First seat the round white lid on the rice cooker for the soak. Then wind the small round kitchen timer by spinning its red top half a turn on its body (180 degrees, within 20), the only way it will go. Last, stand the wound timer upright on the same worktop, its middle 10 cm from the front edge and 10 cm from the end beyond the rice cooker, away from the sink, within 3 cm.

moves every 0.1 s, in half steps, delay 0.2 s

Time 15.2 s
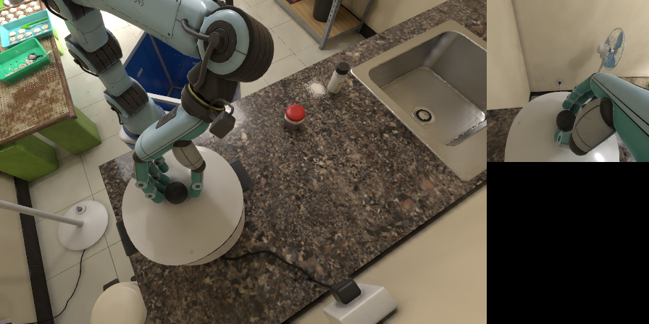C566 R467600279501589455400497492048t518524647i526589649m504590649r486586645l467588630e410566378

R514444534500464500500t500495500i500505500m500505500r500506500l500506500
R527450551500458498500t500499500i500502500m501502500r500503500
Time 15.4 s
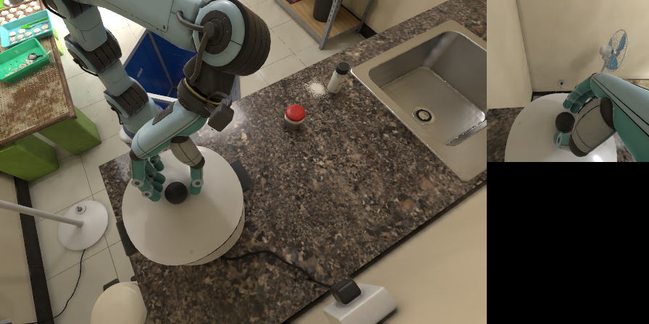C566 R467597280503590456401497487051t518522648i525591649m504591649r486589645l467592630e408565380

R543468566500454498500t500497500i499503500m501503500r500503500l500503500
R554486571500452498500t500499500i500501500m500501500r500501500
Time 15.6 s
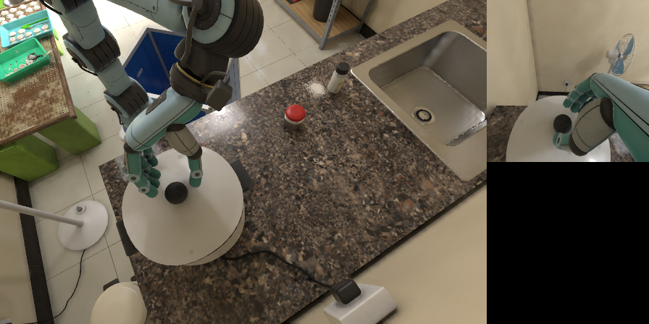C566 R467593282507590456402497479054t518521648i526593649m504593649r486592645l467594630e406564382

R561500572500452500500t500495500i500504500m500504500r500504500l500503500
R561508572502452500500t500499500i500501500m500502500r500501500
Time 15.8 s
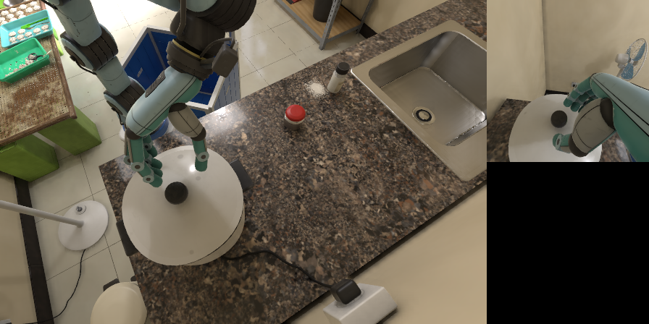C566 R472589289515589458407498463058t518519648i525595649m505595649r486594645l467596630e400562388

R559508572501452498500t500496500i500504500m500503500r500503500l500503500
R559510572501452498500t500494500i500506500m500505500r500506500l500505500
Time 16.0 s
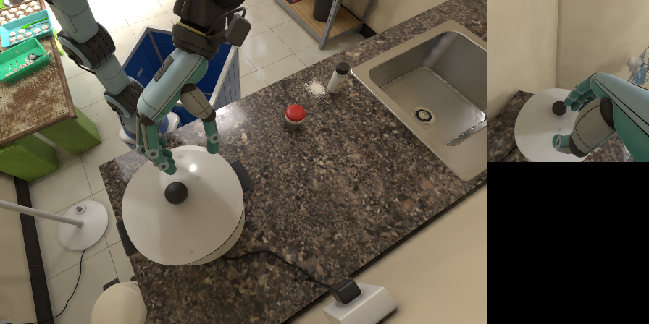C566 R478589295520589460413497450062t518517648i525597649m505597649r486596645l467598630e397561392

R560510570501450498500t500491500i500509500m500509500r500509500l501505500
R562516567501450498500t500489500i500510500m500510500r500510500l500509498
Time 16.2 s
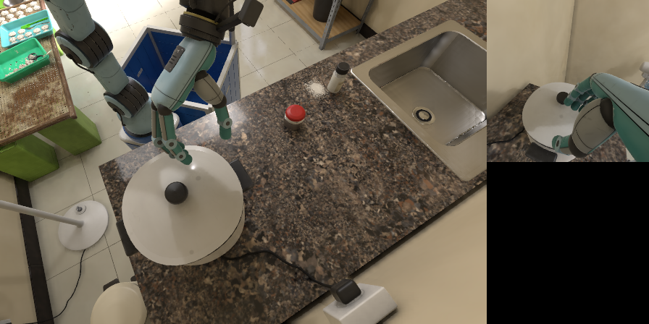C566 R483590302526589464421498438065t518515648i525599649m505598649r485597645l467600630e393560395

R562522567501450498500r500507500l500507498
R562528569501452498500i500502500m500502500
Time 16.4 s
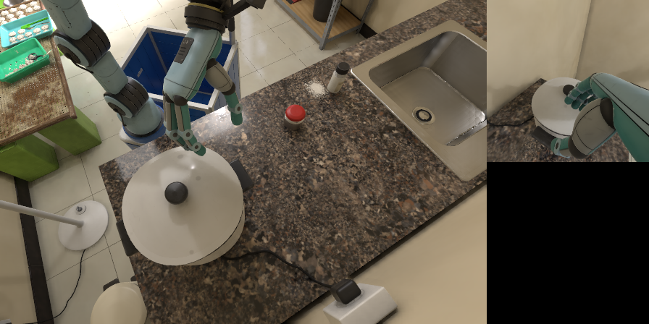C566 R487591306530589467428498430074t518511648i525603649m505603649r485602645l467604630e392560396

R562536567501452498500r500502500
R562540567501452498500
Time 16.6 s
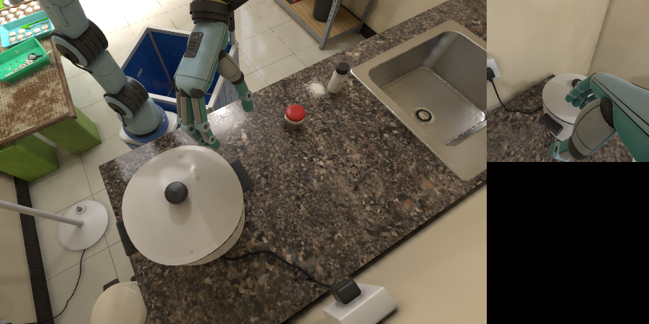C566 R494593314536589473442498418088t518504648i525609649m505609649r485608645l467610628e387560398

R559546564501450498500
R558550560501450498500
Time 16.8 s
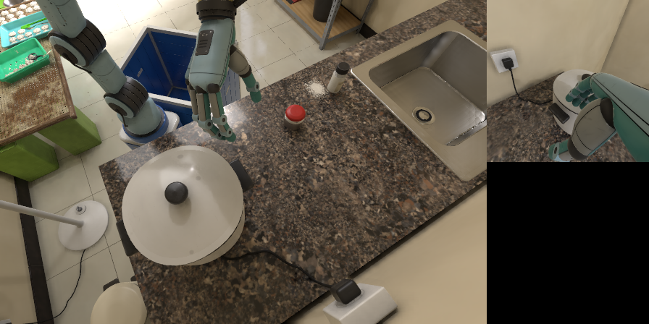C566 R500596320539589478454498411088t518503648i525609649m505609649r485609645l467611628e385560400

R555556557501450498500
R554560553501452498500e483496506
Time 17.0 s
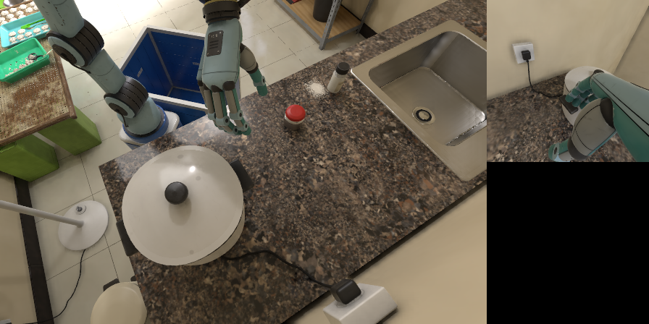C566 R504599325541589483464499407088t518503648i525609649m505608649r485609645l467611628e384560400

R552564551501452498500
R551568547501452498500
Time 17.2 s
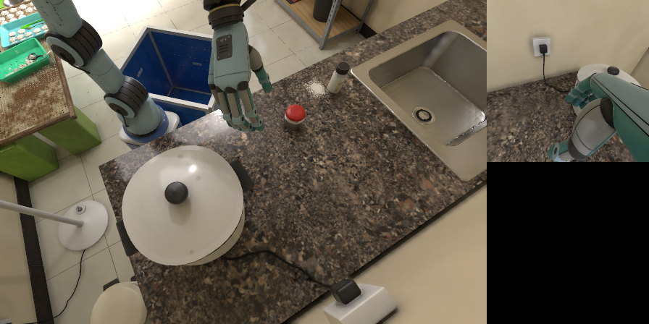C566 R509604330544589489478499402088t518503648i525609649m505608649r485609645l467611628e382560401

R549572548501452498500
R546574546501452498500
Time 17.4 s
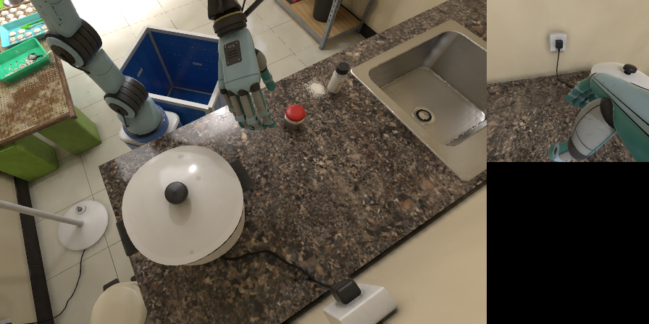C566 R514610336545589497496499400088t518503648i525609649m505608649r485609645l467611628e381560401

R546576546501452498500
R544572545501454498500
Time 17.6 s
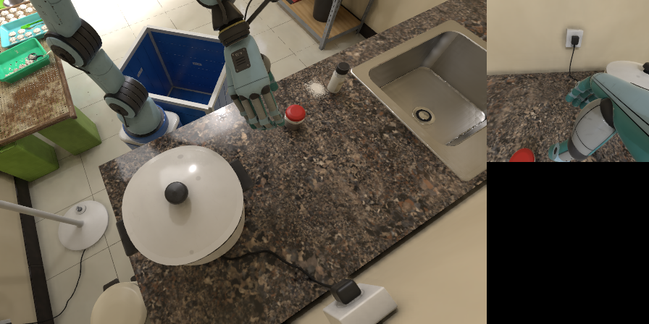C566 R519616341545589504510499401088t518503648i525609649m505608649r485609645l467611628e381560401

R543568541501456498500
R538560536501462498500
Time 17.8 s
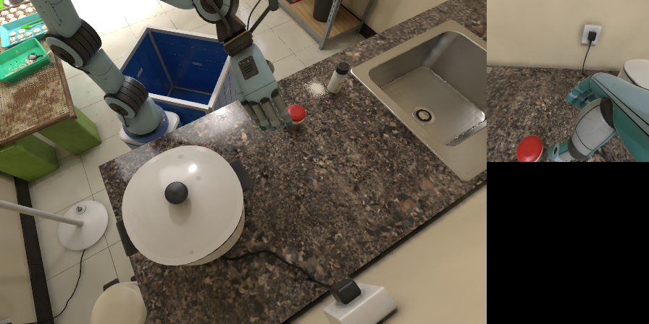C566 R522623346544589510524499403088t518503648i525609649m505608649r485609645l467611628e383561401

R532550529501468498500
R526540522501474498500
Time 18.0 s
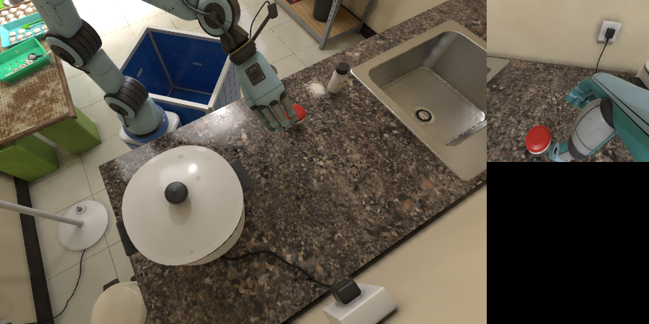C566 R526628350543589516537499407088t518503648i525609649m505608649r485609645l467611628e384561400

R518528514501482498500
hold
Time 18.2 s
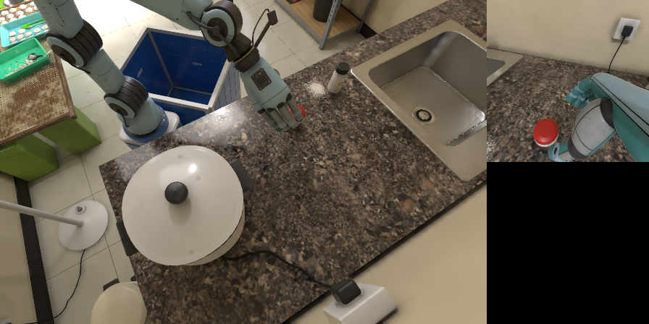C566 R528633353541589520545499411088t518503648i525609649m505608649r485609645l467611628e386561399

R502506501
R500502500
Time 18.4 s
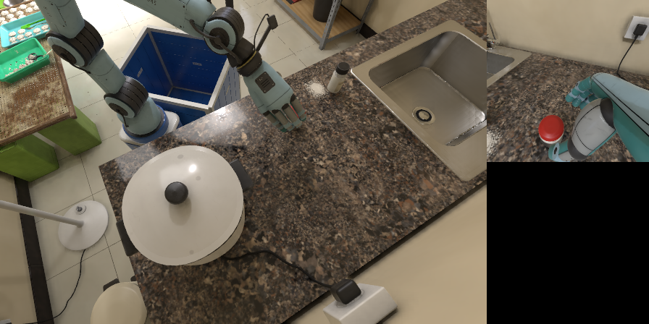C566 R530635354541589523550499413088t518503648i525609649m505608649r485609645l467611628e387561399

hold
Rl500498501
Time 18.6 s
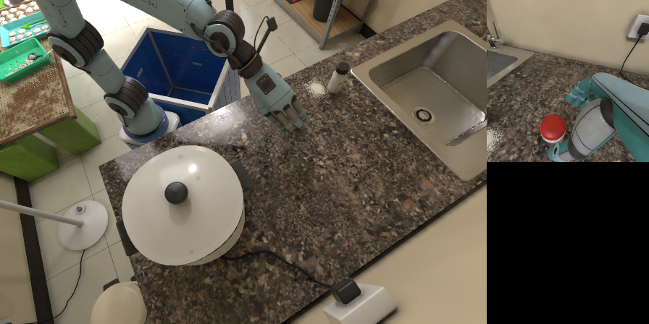C566 R530635354541588523550499414088t518503648i525609649m505608649r485609645l467611628e387561399

R507512504r500497500
R517532510t500509500i500496500m500498499r500495500l500496501
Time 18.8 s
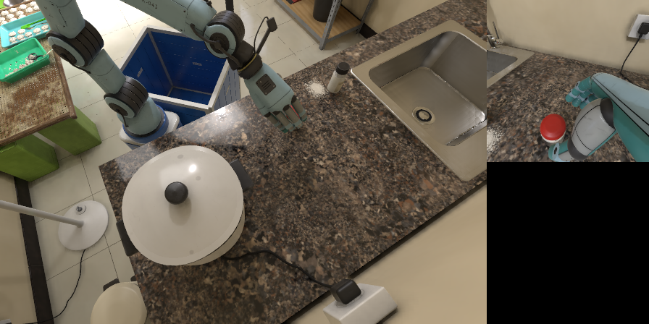C566 R530635354541588523550499414088t518503648i525609649m505608649r485609645l467610628e387561399

R526548514t500502500i500499500m500498500r500499500l501500500
R528554514t500503500i500496500m500496500r500498500l500499500
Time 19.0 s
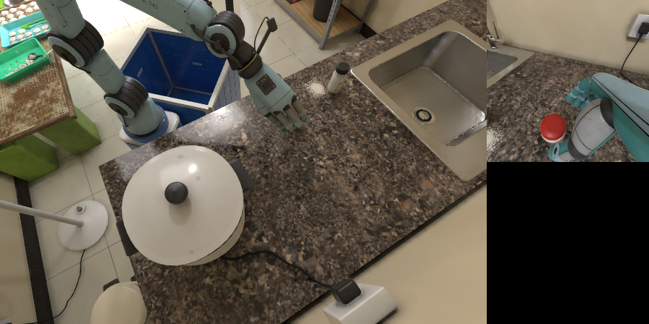C566 R531637355541588523550499414085t518505648i525608649m505608649r485607645l467608629e388561399

R524548513t500507500i500496500
R519542512t501518499i500491500m500495499r500495500l500497501
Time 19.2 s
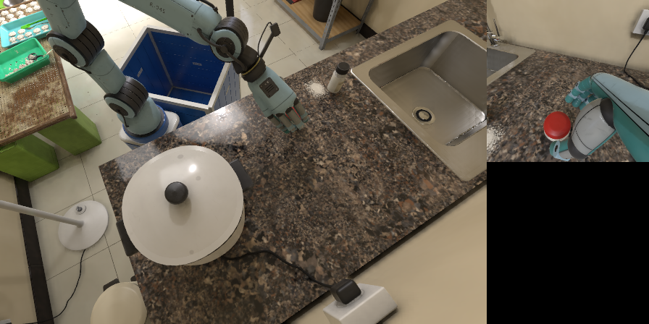C566 R533642356541588523550499414081t518507648i525606649m505606649r485606645l467608629e392562398

R513530509t500501500i500499500m500498500r500498500l500496500
R507516504500500500500t500497500i500498500m500496500r500495500l500495500
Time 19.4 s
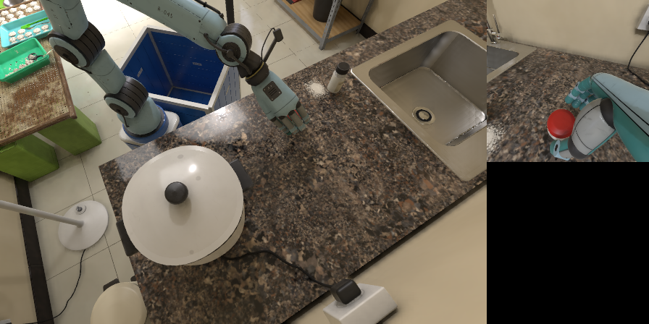C566 R535646357541588523550499414069t518516648i525601649m505603649r485604645l467606630e394563397

R502508501t499497500i500496500m500493501r500493500l500495500
Rt500499500m500495500r500495500l500495500
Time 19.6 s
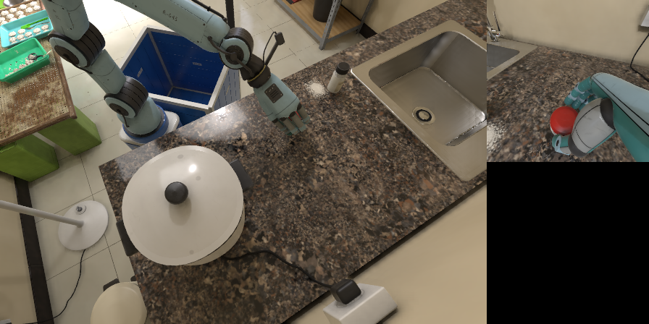C566 R536648358541588523550499414070t518514648i525601649m505602649r486602645l467602630e395563397

Ri500493500m500494500r500494500l500492500
R502502501i500492500m500493500r500493500l500491500
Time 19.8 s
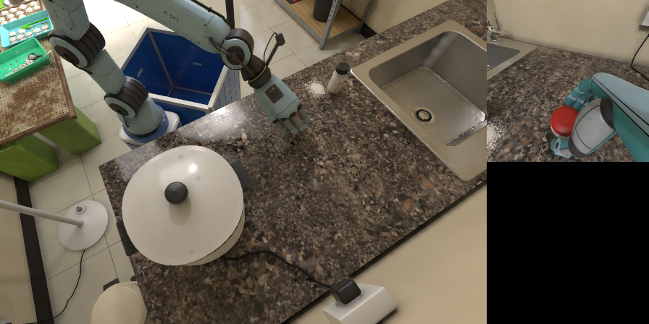C566 R536648358541588523550499414065t518514648i525597649m505597649r486597645l467599630e395563397

Ri500490500m500490500r500490500l500490500
Ri500502500m500490500r500494500l500495500
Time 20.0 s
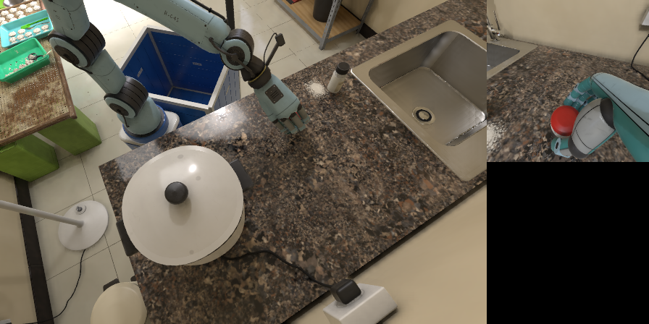C566 R536648358541588523550499414062t518513648i525593649m505593649r486593645l467593630e395563397

Rt500507500i500499500m500501500l500499500
Rt501521498i500493499m500501499
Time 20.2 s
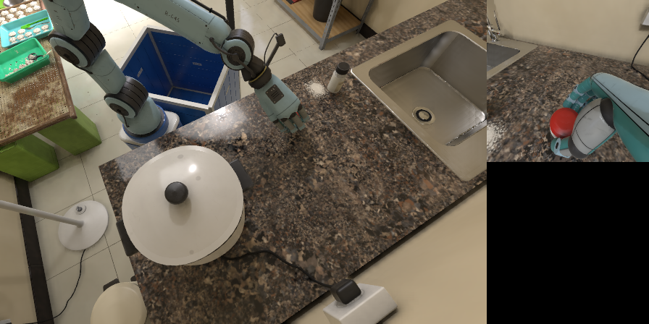C566 R537648358541588523550499414059t518512648i525589649m505588649r486587645l467588630e396563397

Rt502532495i499485497m500497498
Rt502529494i499485496m500491497
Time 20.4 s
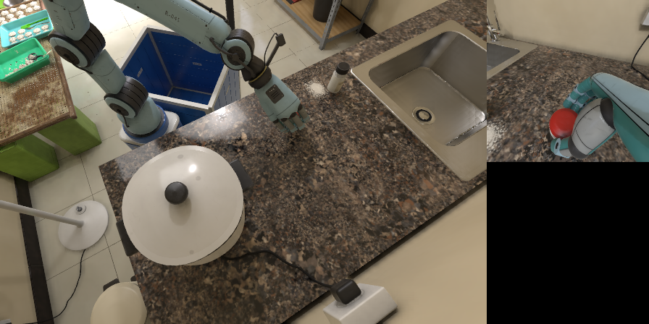C566 R537648358541588523550499414058t518514648i525590649m505590650r486587645l467588630e396563397

R498506500t502531494i499480496m500487497r500499500
R498516500t502530494r500496500l500497500
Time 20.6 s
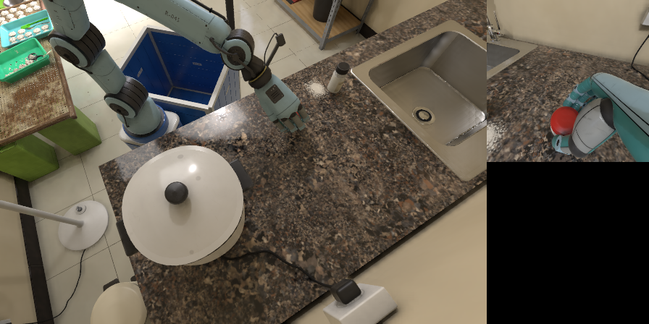C566 R537648358541588523550499414055t518519648i525590649m505591649r486587645l467589630e396563397

R499520502500506500500
R499518502500516502500
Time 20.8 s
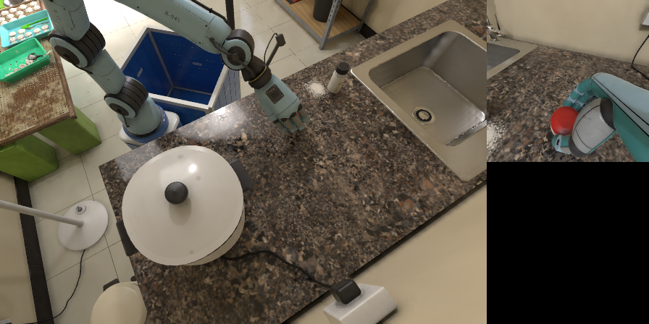C566 R537649358541588523551499414054t518518648i525590649m504591649r486586645l467588630e396563397

R497518505500534502500
R498518507501552504500e515524509
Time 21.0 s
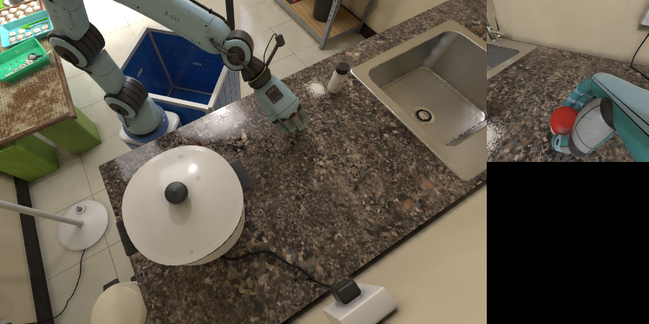C566 R536649358542588522548499412054t519518648i525590649m505590649r486583645l467586630e395564397

R498518507500568502500
R500516508500576502500t501532493i499481496m500489498
